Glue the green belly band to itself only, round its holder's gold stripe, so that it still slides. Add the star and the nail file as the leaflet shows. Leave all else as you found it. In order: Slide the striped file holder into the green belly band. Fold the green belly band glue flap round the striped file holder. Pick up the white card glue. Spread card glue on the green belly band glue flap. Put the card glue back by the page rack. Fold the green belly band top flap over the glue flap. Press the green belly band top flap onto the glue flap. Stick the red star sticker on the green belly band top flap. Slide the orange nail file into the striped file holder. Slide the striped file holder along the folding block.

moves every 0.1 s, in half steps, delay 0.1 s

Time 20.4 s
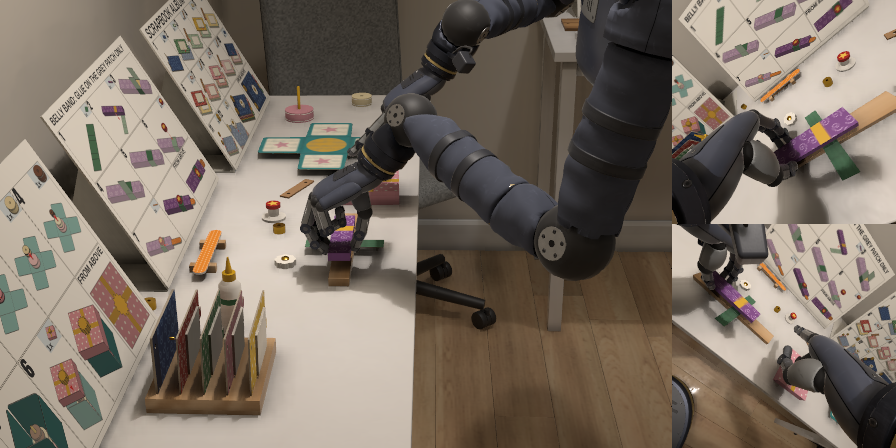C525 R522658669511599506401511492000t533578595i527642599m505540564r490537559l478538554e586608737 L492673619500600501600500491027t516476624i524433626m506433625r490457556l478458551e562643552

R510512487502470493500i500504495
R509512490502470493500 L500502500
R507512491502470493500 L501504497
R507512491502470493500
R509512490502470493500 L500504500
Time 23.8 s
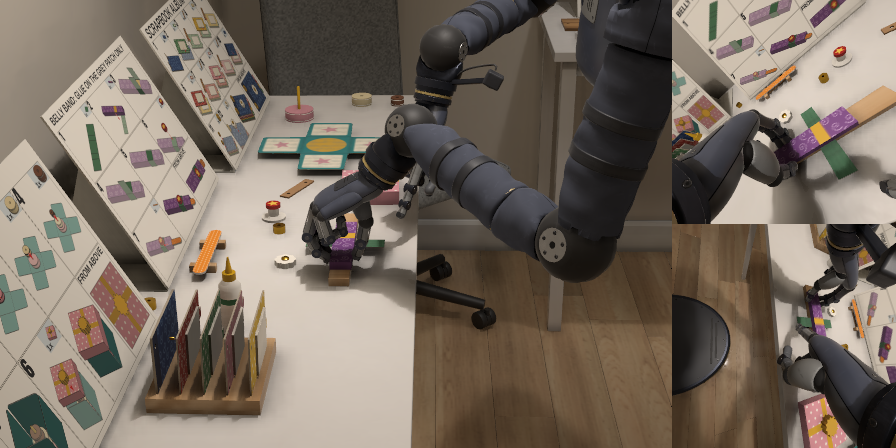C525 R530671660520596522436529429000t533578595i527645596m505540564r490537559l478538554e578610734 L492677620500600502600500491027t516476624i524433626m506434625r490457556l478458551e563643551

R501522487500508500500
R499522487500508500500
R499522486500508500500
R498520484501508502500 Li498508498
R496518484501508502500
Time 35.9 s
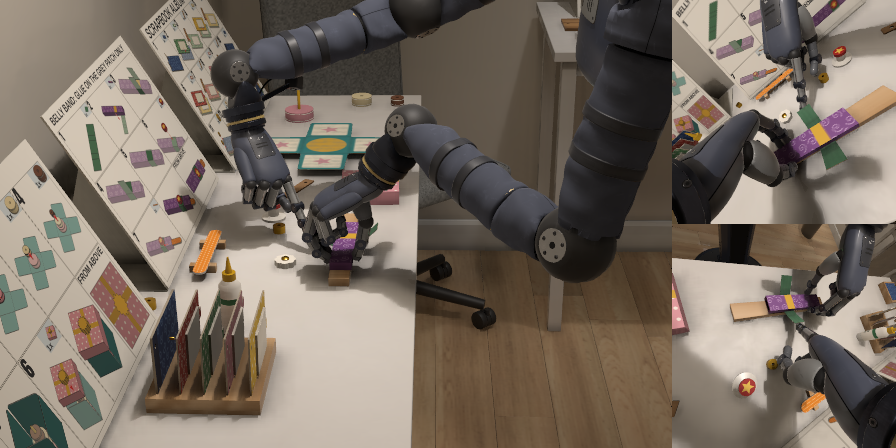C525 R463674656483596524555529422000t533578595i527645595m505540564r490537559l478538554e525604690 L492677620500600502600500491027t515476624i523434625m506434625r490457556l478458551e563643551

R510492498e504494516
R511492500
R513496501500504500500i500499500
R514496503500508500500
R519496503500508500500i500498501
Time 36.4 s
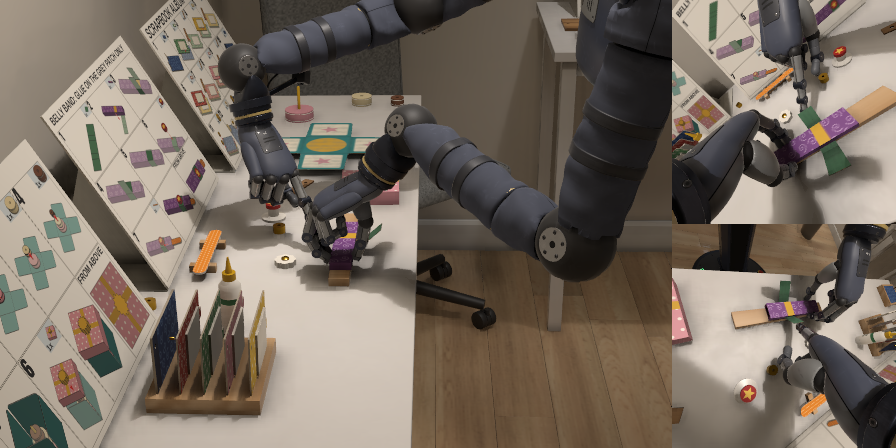C525 R467673656483596524554529421000t533578595i527644596m505540564r490537559l478538554e527604695 L492676620500600502600500491027t514476624i523434625m506434625r490457556l478458551e563643551

R519498503500510500500i500499501 Lt504484496i500504499m500507498
R519500505500512500500
R519500505500512500500
R521500505500512500500 Li499507498
R521500505500514500500
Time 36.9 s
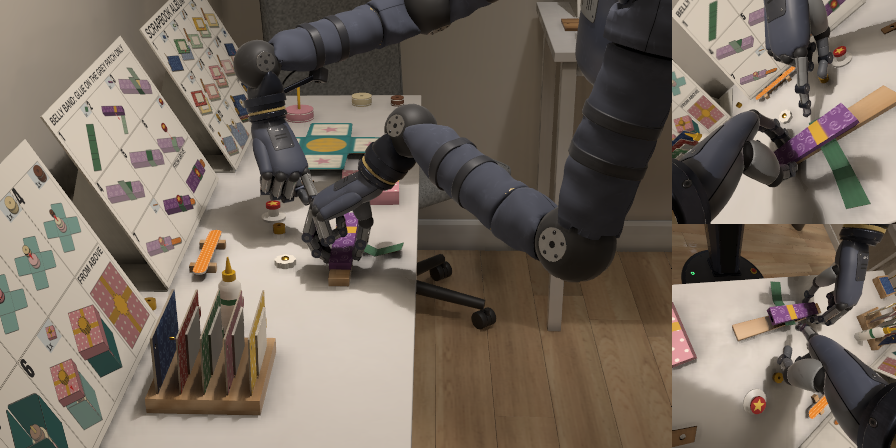C525 R472672657486596526545529416000t533578595i526643597m505540564r490537559l478538554e532606701 L492677620500600502600500491027t516476624i524434625m506434625r490457556l478458551e563643551

R517498504502510499500
R513498501503506501500
R511498500505504502500
R511498500
R508496499505502502500
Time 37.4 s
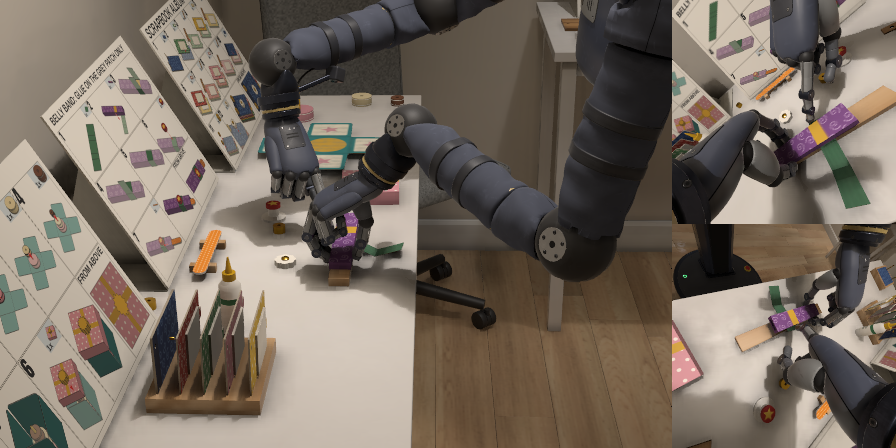C525 R476672658486595529539532414000t533578595i526643597m505540564r490537559l478538554e534607705 L492677620500600502600500491027t515476624i523434625m507434625r490457556l478458551e563643551

R508498499505504502500
R508498499505504502500i501500500
R508500499i502499502
Ri502498503
R503500501502500499500i503498503
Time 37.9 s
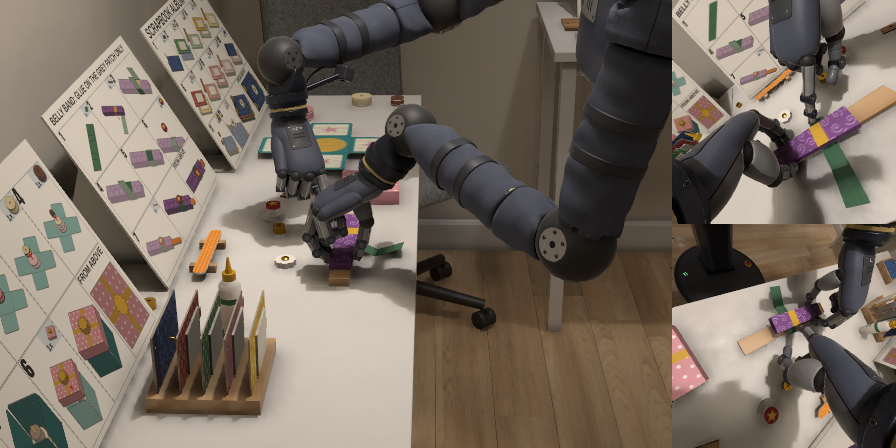C525 R478671657486593533536536414000t533578595i526642598m505540564r490537559l478538554e535607706 L492677620500600502600500490027t514476624i523435625m507434625r490457556l478458551e563643551

Ri503501499
Ri503503496
Ri503505493
Ri502506492
Ri500506491 L499498498
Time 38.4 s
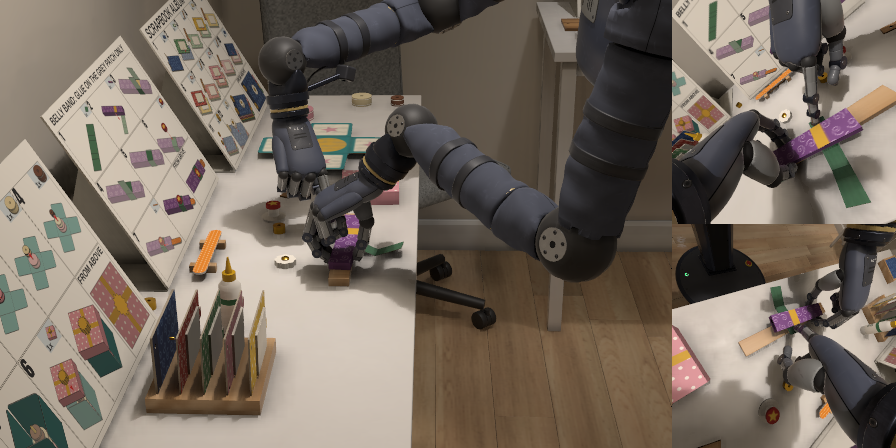C525 R478671658486593534536537414000t533578595i528643597m505540564r490537559l478538554e535607706 L492677620500600502600500490027t513477624i523435625m507434625r490457556l478458551e563643551

R498498501500500500500i499505493 L500496500498500501500t505484497i500504499
R496494501501502502500i498502497 L501492502496500501500
R496492501503502501500i499498503 L503486503496500501500
R499492503503502501500i500494508 L507484502494500500500
R501494504503502501500i503495507 L509484501494500500500i499506498
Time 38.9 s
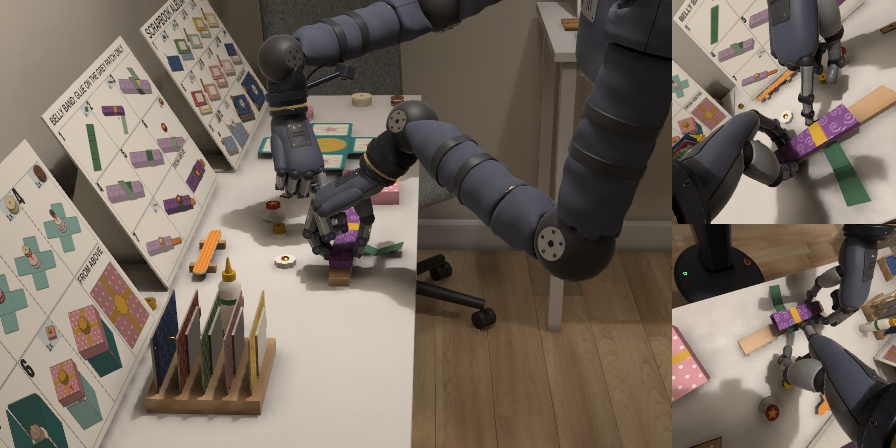C525 R477670658486593535535538414000t533578595i525646593m505540564r490537559l478538554e535606707 L493674620499600499600501490027t516476624i524434625m507434625r490457556l478458551e562643552

R504492505505504502500i502496505 L511486500494500500500
R506492504i501500500 L515488500
R509494501503504501500i499501498 L519490499497500499500
R511496500503506501500i499502498 L521492498497500499500t500486496i499507498
R511496500 L519494499
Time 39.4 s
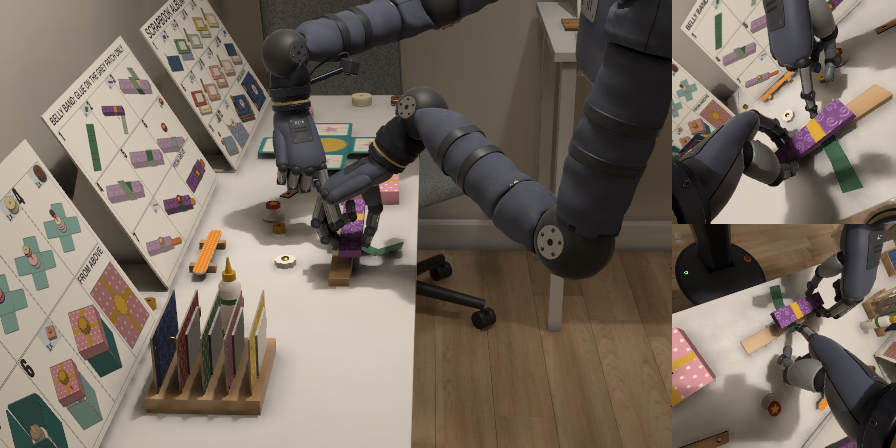C525 R479668659486591538531541414000t533578595i527642598m505540564r490537559l478538554e536606708 L497671619499600495600500490027t517476625i524434625m507434625r490457556l478458551e564643553

R509498501502502499500 L517498500498500501500
R506498500502502499500 L513500499
R506498500 L506500500498500501500
hold
R500500500
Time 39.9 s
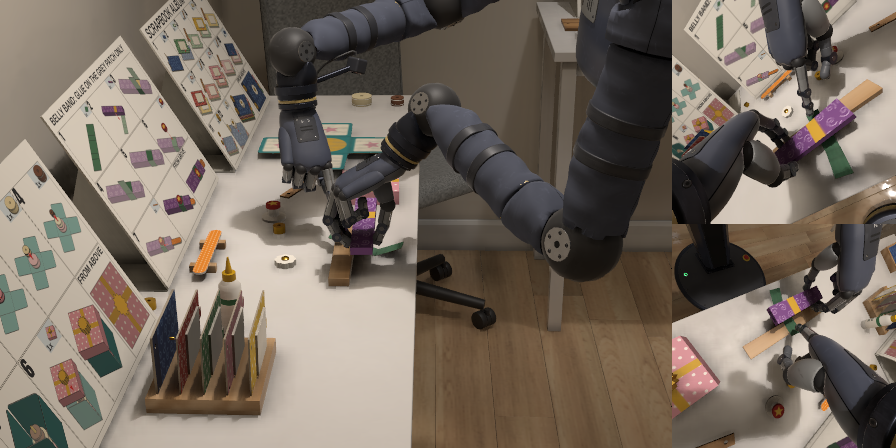C525 R481668659487591540529542414000t533578595i527644597m505540564r490537559l478538554e537606709 L500671619499600494600501490027t517476624i523434625m507434625r490457556l478458551e565643552

hold
L500498500t499485497
hold
hold
R502500499 L502500499
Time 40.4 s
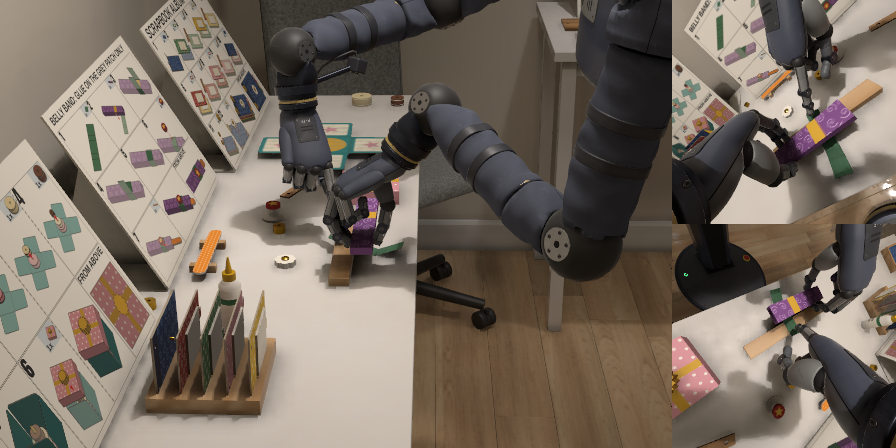C525 R481668659487591540529542414000t533578595i527644597m505540564r490537559l478538554e537606709 L500670619499600494600501490027t515476624i523434625m507434625r490457556l478458551e565643552

R504502499 L504498500497500499500
R508504499500502500500 L506496500492500501500
R513506499 L509494501487500501500
R515508500 L510496503489500500500
R517512500500502500500 L507498502494500500500
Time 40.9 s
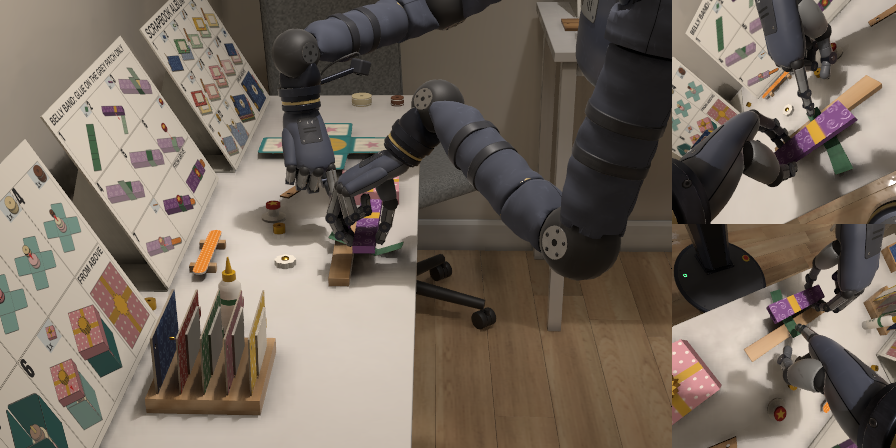C525 R483669659487591540528542414000t533578595i527644597m505540564r490537559l478538554e538607710 L502670619499599487599500490027t515476624i523434625m507434625r490457556l478458551e564643555

R516516498 L504498499496500500500
R512518497
R507516497
R506516500
R506512498
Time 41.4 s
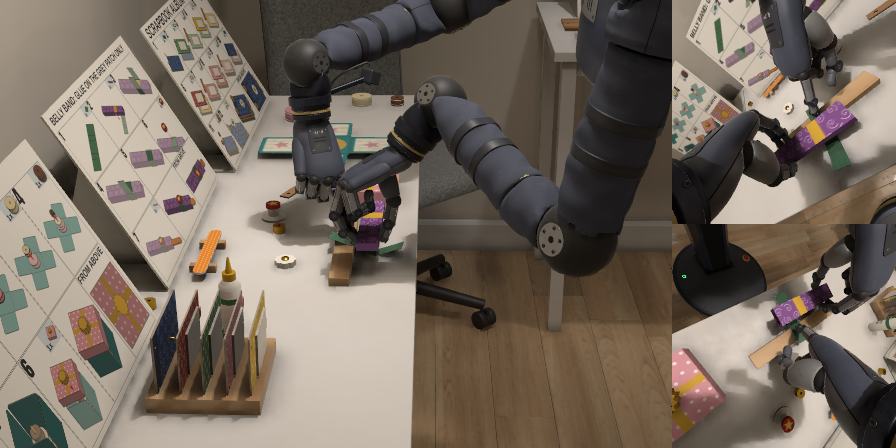C525 R486673658487591540528542414000t533578595i527644597m505540564r490537559l478538554e540609711 L502669619499599485600500490027t515476624i523434625m507434625r490457556l478458551e564643555

R502508499
hold
Ri500500499
R496502500i501501498 L498500501
R493502498501498502500 L494500500
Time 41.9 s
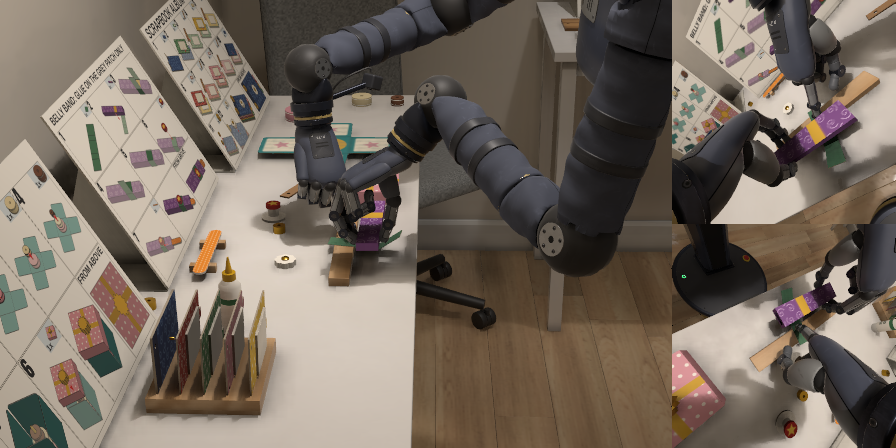C525 R487674658487591540528542413000t533578595i527644596m505540564r490537559l478538554e540609710 L502669619499599485599500490027t515476624i523434625m507434625r490457556l478458551e564643555

R488500496501496502500i500500499 L492500501
R486500497502494499500i499499502 L490500502e488498498
R484500498502494499500i497497504 L489500500
R484500498500496500500i497496506 L488500498
R485500500501496502500i496495506 L489500500
